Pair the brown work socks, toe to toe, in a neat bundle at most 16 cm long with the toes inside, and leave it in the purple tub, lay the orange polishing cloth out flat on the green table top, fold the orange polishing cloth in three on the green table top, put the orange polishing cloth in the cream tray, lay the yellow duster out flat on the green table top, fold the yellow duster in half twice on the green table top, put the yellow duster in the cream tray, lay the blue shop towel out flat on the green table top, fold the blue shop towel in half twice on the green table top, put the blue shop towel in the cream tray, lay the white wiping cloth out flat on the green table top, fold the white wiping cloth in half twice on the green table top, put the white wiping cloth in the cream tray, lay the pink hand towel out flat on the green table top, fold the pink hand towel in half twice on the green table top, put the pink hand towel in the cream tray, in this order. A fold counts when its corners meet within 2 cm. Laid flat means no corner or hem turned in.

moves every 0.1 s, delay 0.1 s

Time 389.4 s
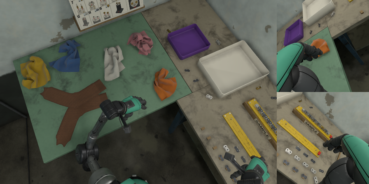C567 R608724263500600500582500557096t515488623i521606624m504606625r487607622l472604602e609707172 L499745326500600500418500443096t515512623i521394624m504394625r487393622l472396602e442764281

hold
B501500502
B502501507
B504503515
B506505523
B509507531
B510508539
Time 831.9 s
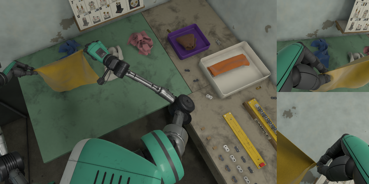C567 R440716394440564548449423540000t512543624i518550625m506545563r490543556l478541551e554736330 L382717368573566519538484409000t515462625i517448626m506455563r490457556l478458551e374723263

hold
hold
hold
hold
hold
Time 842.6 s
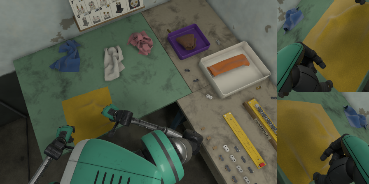C567 R461791334498600502416497555017t515525624i515568625m506544574r490540566l478539559e561760298 L413791310499600500495500400017t515475625i515431626m506456574r490460566l478461559e374745210

R492512508494500492500 L498513511490500500500
R494512506495500493500 L499512508491500501500
R497510504497500495500 L499509505494500501500
R499507502 L499507503
R500505501 L500504501
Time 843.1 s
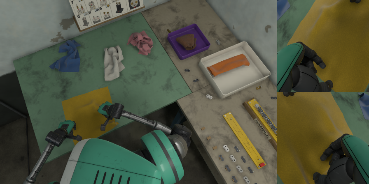C567 R458797337510599494417512554017t515525624i515568625m506544574r490540566l478539559e553762302 L412797314499599485494485401017t515475625i515431626m506456574r490460566l478461559e377749219

R500504500 L500503500
R500503500 L500502500
R500502500 L499502500
L500501500
Ri500502501 Li500499500
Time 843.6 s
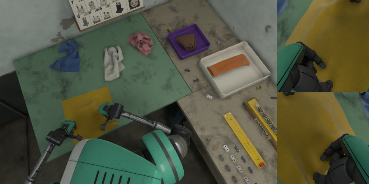C567 R458799337509599494417511554016t515525624i515568625m506544574r490540566l478539559e553762302 L412798314499599486495486401016t515475625i515431626m506456574r490460566l478461559e377750219

hold
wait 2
R503501495 L502501495
R506501490i500503500 L504500491
R508501487i500502500 L506500488
R509502487 L506501487
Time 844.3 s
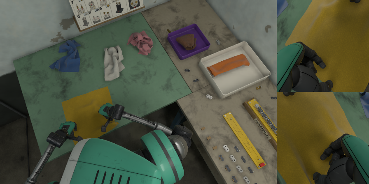C567 R460798334509599494417511554018t515525624i515571625m506544574r490540566l478539559e556761300 L414798311499599486495486401017t515475625i515430626m506456574r490460566l478461559e377749217

R509502488 L505501488i499500499
R508502488i500499500 L505501488
R508502488 L505500488
R509502488i500498500 L505500488
R509502488 L504500489
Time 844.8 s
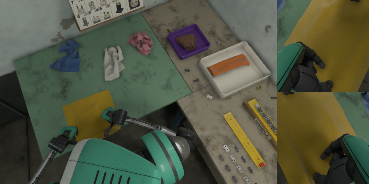C567 R464798329509599495416510554018t515525624i515571626m506544574r490540566l478539559e561760297 L416798305499599486495486401017t515475625i515431625m506456574r490460566l478461559e376748212

R509502488i501497500 L505500489i500500501
R509502488 L505500489
R509502488 L505500489
R509502488i500497500 L504501489
R509502488 L505501489i501501500
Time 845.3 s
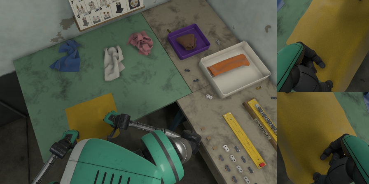C567 R468798323509599495416510554017t515524624i515570626m506544574r490540566l478539559e566759294 L419798300499599486495486401017t515475625i515430626m506456574r490460566l478461559e376746208

R509502488 L504501489
R509502488 L504501490i501502500
L502501493
R503502497i500498499
Li499502499
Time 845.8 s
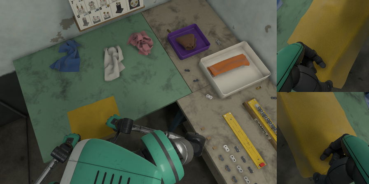C567 R471798319509599495416510554017t515524624i515569626m506544574r490540566l478539559e569757292 L420798296499599486495486401017t515475625i516430626m506456574r490460566l478461559e375745205

hold
hold
L500500500
Ri499499500
hold
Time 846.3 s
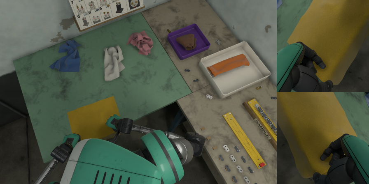C567 R471798319509599494416511554017t515524624i515568625m506544574r490540566l478539559e569757292 L420798296499599486495486401016t515475625i515432625m506456574r490460566l478461559e375745206

hold
Ri499500500
Ri500501500 Li499499501
hold
hold
hold
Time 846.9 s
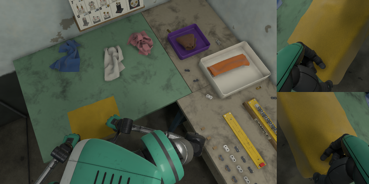C567 R471798319509599494416511554017t515524624i515569625m506544574r490540566l478539559e569757292 L420798296499599486495486401016t515475625i515432626m506456574r490460566l478461559e375745206

R501501500
R501500500 L500499500i500498500
R501496501i500501501 L500495501
R501491502 L499491502
R501489503 L499490503
R500491506 L498492506i500501500
R499494515 L496494514
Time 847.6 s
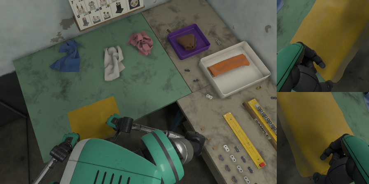C567 R471795320510599494417511554017t515524624i515570626m506544574r490540566l478539559e569757293 L420795297499599486495486401017t515475625i515430626m506456574r490460566l478461559e375745207

R498496527 L492496524
R497497540 L486498538
R495498550i500499499 L482499548
R494498556 L479498554
R494498555 L479497552
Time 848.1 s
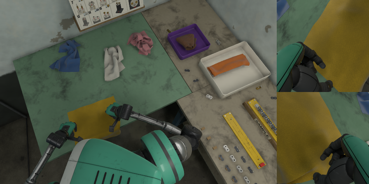C567 R469794340510599494417512554017t515524624i515569625m506544574r490540566l478539559e563757302 L413793316499599485495485401017t515475625i515431626m506456574r490460566l478461559e377750222

R495498547 L483497545
R495500536 L487499535
R497501525 L491501524
R498502518 L494502517
R499504513 L496505512
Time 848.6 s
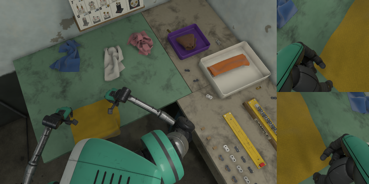C567 R467794358510599494417512554017t515524624i515569625m506544574r490540566l478539559e556756310 L406793333499599485494485401017t515475625i515431626m506456574r490460566l478461559e380751235

R499506510 L497506510
R499507507 L497507507
R499507505 L498506505
R500506503 L499506502
R500505501 L499505501
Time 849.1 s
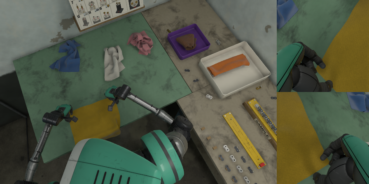C567 R466797361510599494417511554017t515524624i515569625m506544574r490540566l478539559e555756310 L405797336499599485495485401017t515475625i515431626m506456574r490460566l478461559e381752238

R500504500 L500505500
R499504500 L500504500
hold
hold
R496501505 L496501504
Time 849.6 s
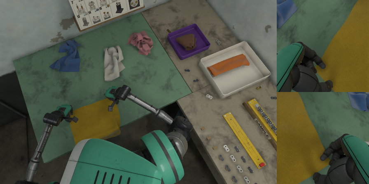C567 R466799361509599494417511554016t515524624i515568625m506544574r490540566l478539559e554757310 L405798336499599486495486401017t515475625i515431626m506456574r490460566l478461559e382752238

R491501510i499502501 L492501508i500499500
R489501514i499503501 L489501511
R489501514 L489501511i500498500
R489501514i499504501 L490501511
R489501514i499505501 L490501511i499497500e498496508
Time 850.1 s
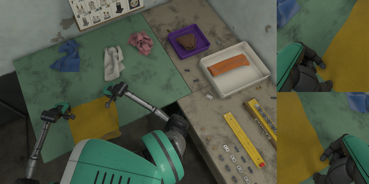C567 R461799367509599494417511554016t515524624i515567625m506544574r490540566l478539559e548757314 L400798341499599486494486401016t515475625i516433625m506456574r490460566l478461559e382751241

R489501515 L490500511
R489501515i499505501 L490500511i499496500
R489501516 L489500513
R488501516i500505501 L488501514
R487502517i500505501 L488500515
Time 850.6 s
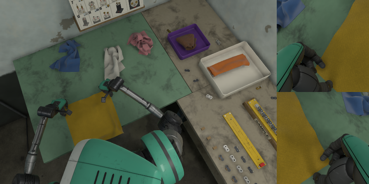C567 R455798375509599494417511554016t515524624i515568625m506544574r490540566l478539559e540756318 L395798347499599486494485401017t515475625i515430625m506456574r490460566l478461559e382749246

R487502518i500505501 L488500515i500498501
R488502517 L488500514
R489502516i499506500 L490501513
R491502512 L492501510i499499501
R494501509 L495501507
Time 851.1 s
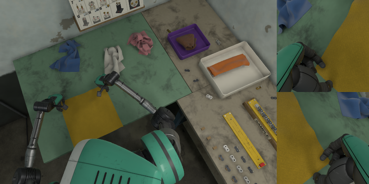C567 R450798382509599494416511554017t515524624i515569625m506544574r490540566l478539559e531753322 L390798353499599486494486401017t515475625i515430626m506456574r490460566l478461559e383747252

R497499504i499505501 L497498504
R499495502 L498495502
R500490500 L499489500
R500486500i500498500 L500486499i500501499
R501489500i500496499 L501489500
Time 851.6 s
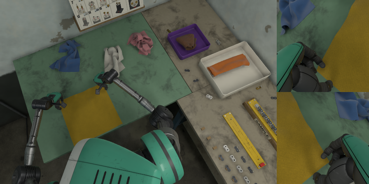C567 R449795383510599494417511554019t515524624i515574626m506544574r490540566l478539559e531752323 L389794354499599486495486401017t515475625i515429626m506456574r490460566l478461559e383746253

Ri500496499
R500499500
L500500500
Ri500499500
hold
hold
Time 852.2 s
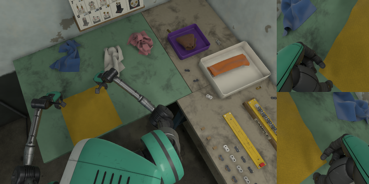C567 R449794383510599494417511554017t515524624i515570625m506543574r490540566l478539559e531752323 L389793354499599486495486401017t515475625i515430625m506456574r490460566l478461559e382746253

R500499499
hold
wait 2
R506495487 L506495486
R512491474 L512491473
R516488465 L516489465
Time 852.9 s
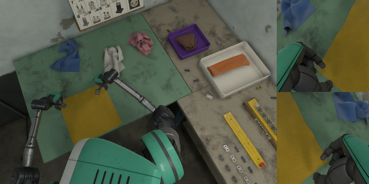C567 R451792379509599494417511554017t515524624i515570625m506543574r490540566l478539559e535754321 L391792349498599486495486401017t515475625i515430625m506456574r490460566l478461559e381747249

R517489465 L516490466
R516493467 L515493467
R516496469 L515496468
R516498468 L515498468
R516500467 L515499467
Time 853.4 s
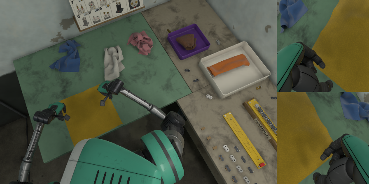C567 R459789362509599495417511554017t515524624i515570625m506543574r490540566l478539559e548756314 L399789333498599486495486401017t515475625i515430625m506456574r490460566l478461559e377748235

R517501466 L516500466
R517501467 L517501465e493495473
R517501467 L517501466
R515502468 L516501467
R514502470 L515502469
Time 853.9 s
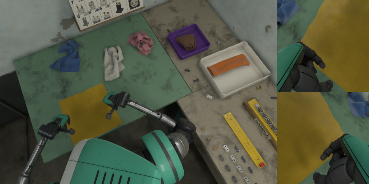C567 R467789346509599495417511554017t515524624i515570625m506543574r490540566l478539559e560756306 L407789316498599486495486401017t515475625i515430625m506456574r490460566l478461559e374746221

R513501473 L513501472
R512501476 L512501476
R510502479 L510502480
R508504483 L508503484
R507505486 L507504487
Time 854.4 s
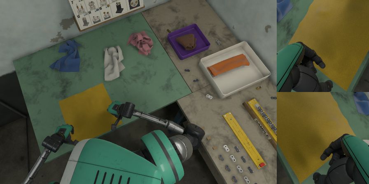C567 R473790334509599494417511554017t515524624i515570625m506543574r490540566l478539559e569754300 L413790304499599486495486401017t515475625i515430625m506456574r490460566l478461559e373744212

R506506488 L506506489
R505507490 L506508490
R504508492 L504509492
R503508494 L503508494
R502506497 L501505497
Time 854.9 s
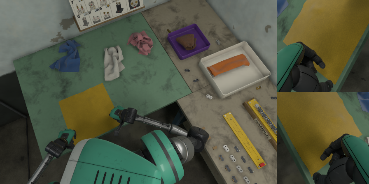C567 R476794329509599494417511554017t515524624i515570625m506543574r490540566l478539559e572753296 L416794300499599486495486401017t515475625i515430625m506456574r490460566l478461559e373744208

L500502499
R500500500
hold
hold
R500504500 L500504499
R500507499 L500507499
